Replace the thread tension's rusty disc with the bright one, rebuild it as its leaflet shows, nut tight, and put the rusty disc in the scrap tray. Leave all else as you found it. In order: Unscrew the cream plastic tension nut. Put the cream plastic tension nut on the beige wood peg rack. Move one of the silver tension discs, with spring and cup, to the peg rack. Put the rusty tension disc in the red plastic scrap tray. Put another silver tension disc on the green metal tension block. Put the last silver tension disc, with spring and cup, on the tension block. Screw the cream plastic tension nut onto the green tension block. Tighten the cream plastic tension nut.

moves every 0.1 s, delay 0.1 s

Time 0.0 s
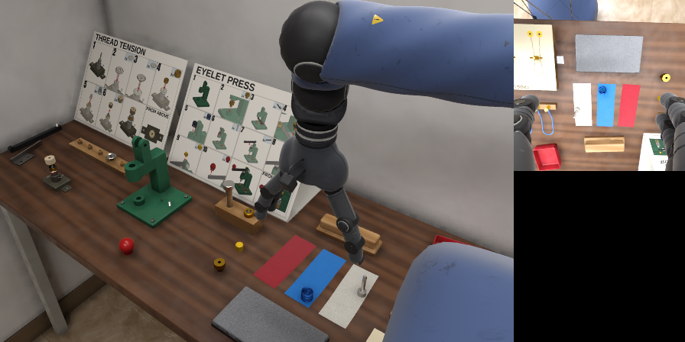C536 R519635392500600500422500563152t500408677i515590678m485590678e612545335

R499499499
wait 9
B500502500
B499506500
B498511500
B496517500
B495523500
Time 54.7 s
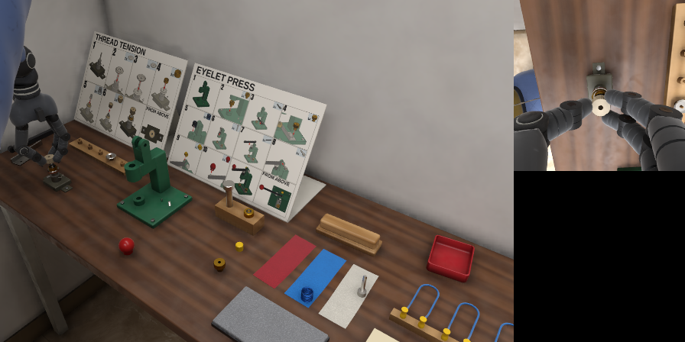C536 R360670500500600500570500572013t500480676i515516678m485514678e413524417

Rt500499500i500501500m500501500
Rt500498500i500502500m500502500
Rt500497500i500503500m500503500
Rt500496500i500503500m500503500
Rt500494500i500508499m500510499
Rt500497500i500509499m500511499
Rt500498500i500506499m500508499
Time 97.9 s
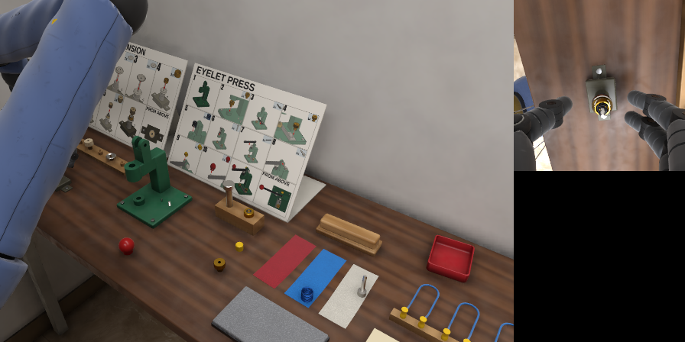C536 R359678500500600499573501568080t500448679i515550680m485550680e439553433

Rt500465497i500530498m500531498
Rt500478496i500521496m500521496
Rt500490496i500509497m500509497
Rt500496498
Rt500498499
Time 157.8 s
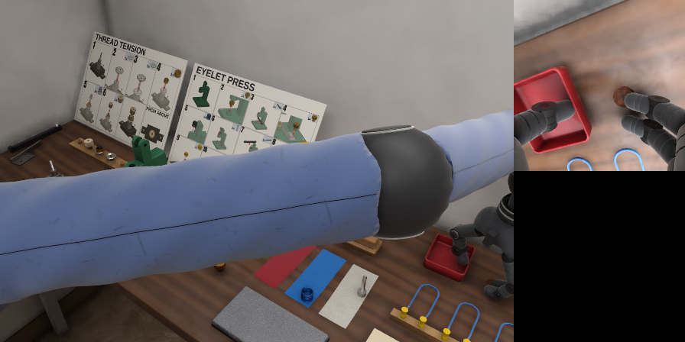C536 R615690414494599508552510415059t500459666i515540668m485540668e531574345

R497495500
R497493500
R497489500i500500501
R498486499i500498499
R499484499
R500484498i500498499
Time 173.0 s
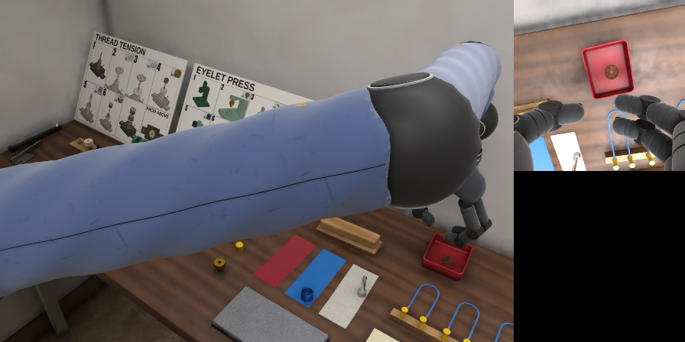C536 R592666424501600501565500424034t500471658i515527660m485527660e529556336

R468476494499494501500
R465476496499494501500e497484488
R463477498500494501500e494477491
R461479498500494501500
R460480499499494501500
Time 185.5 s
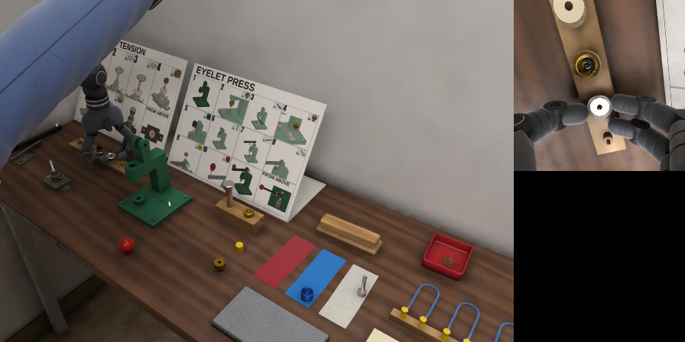C536 R393690524501600501581498558023t500476658i515522660m485521660e447545448

R499496499
R499494499
R499494500
R500494500
R501494499
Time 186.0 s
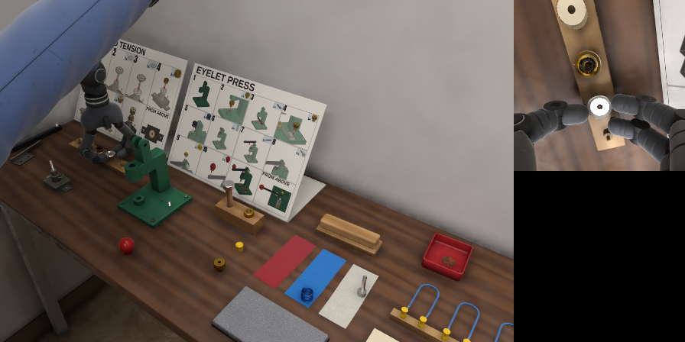C536 R393688524501600501581498558023t500476658i515522660m485521660e447544447

R503495496
R505497495
R508497493
R510497492
R511499491
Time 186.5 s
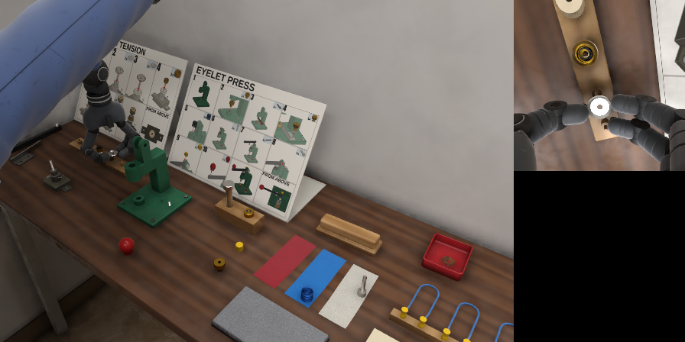C536 R396686522501600501581498558023t500476658i515522660m485521660e450542446

R510501491
R509502493
R506502494
R503501496
hold
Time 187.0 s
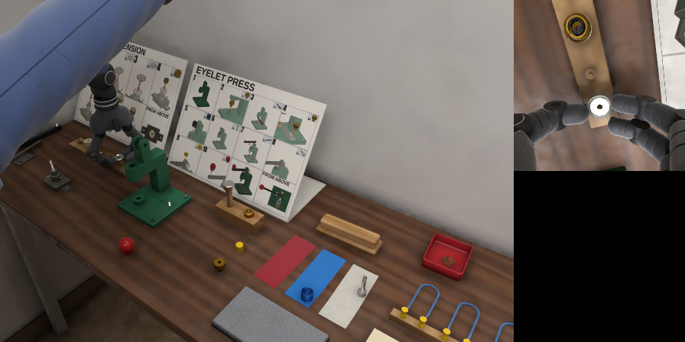C536 R401687518501600501581498558023t500476658i515522660m485521660e455541443

hold
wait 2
R499501500
R499502499
R498502499
hold
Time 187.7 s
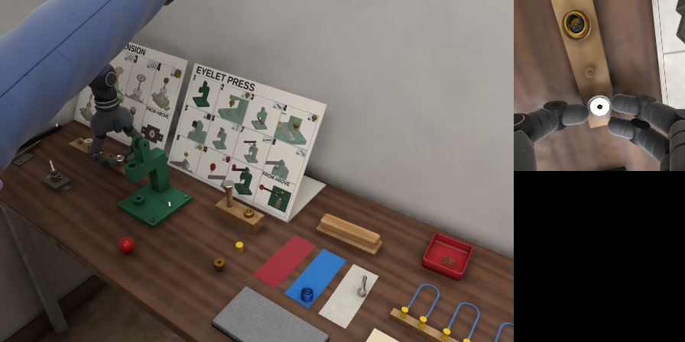C536 R401688518501600501581498558023t500476658i515522660m485521660e455542443

R499500500
R500500500
hold
hold
hold
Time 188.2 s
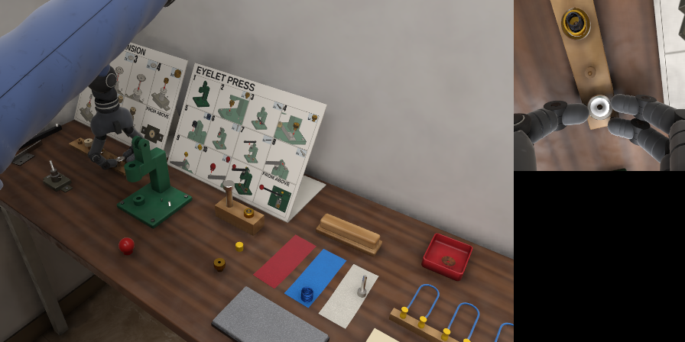C536 R401689518501600501581498558023t500476658i515522660m485521660e455542443

R499500499
R499501500
R499501500
R499501499
Rt500501500m500499500
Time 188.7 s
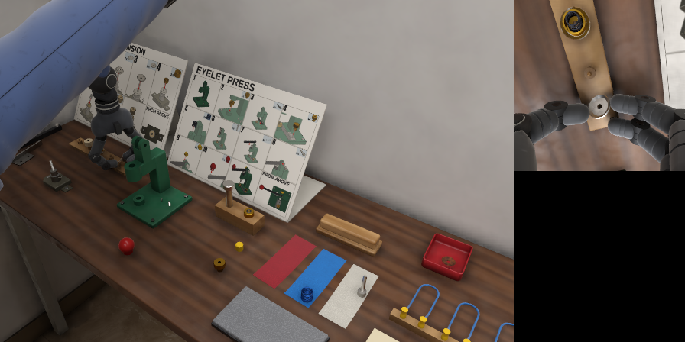C536 R401689518501600501581498558022t500477658i515521659m485521660e455543443

R499499500t500502501i500498501m500498501
R499498500t500501500i500499500m500499500
Ri500499500m500499500
Rt500501499i500499499m500498499
Ri500499500
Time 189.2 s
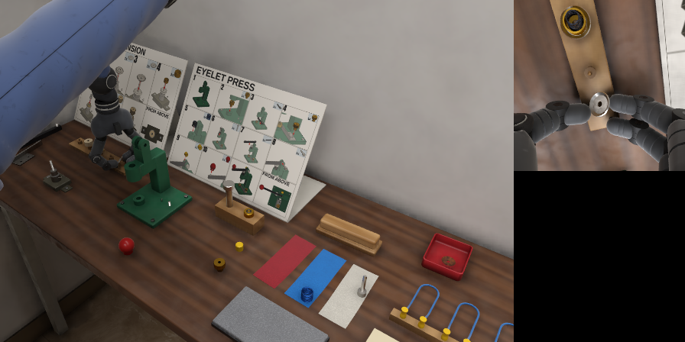C536 R401690518501600501581498558019t500478658i515520660m485520660e455543443

hold
Rt500501500
Ri500499500
hold
Rt500500501i500500501m500501501
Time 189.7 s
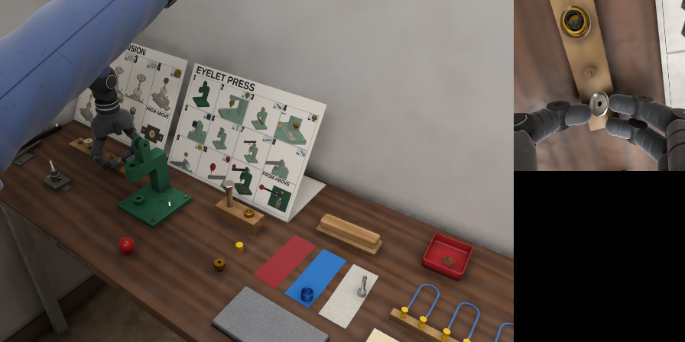C536 R401689518501600501581498558017t500480658i515519659m485518659e455543443

hold
hold
hold
hold
R499499500t500501499i500499499m500499499
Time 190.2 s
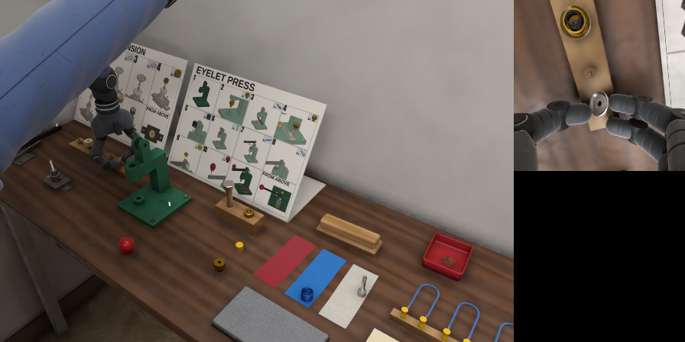C536 R401689518501600501581498558017t500479659i515519660m485519660e455543443

R498499502
R498499503m500499500
R498499503t500501500i500499500
R499499503
R499499503
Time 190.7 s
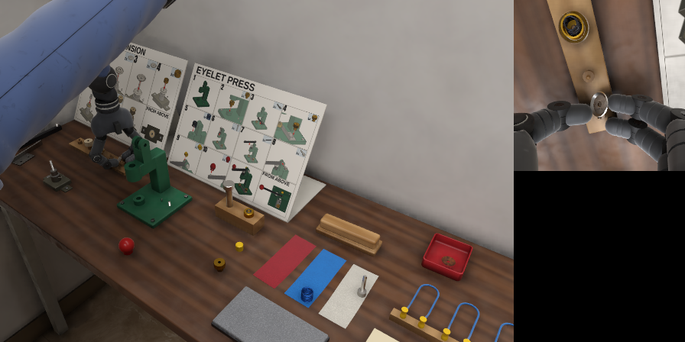C536 R400690519501600501581498558016t500480658i515518660m485518660e455543444

R499499502
R499499501
hold
hold
Rt500502500i500498500m500498500
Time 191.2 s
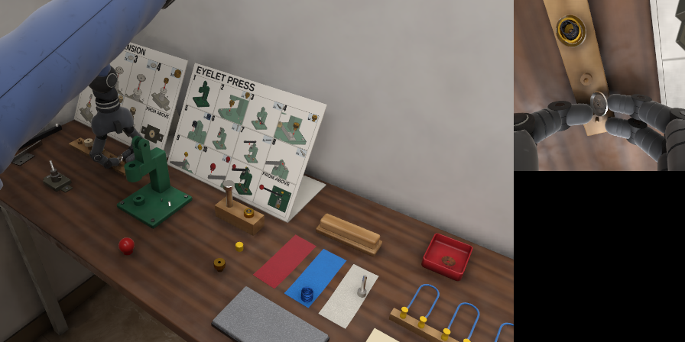C536 R401690520501600501581498558015t500481658i515518660m485518660e454544444

Rt500501500i500499500m500499500
R499499501
hold
R499499501t500501500i500499500m500499500
hold
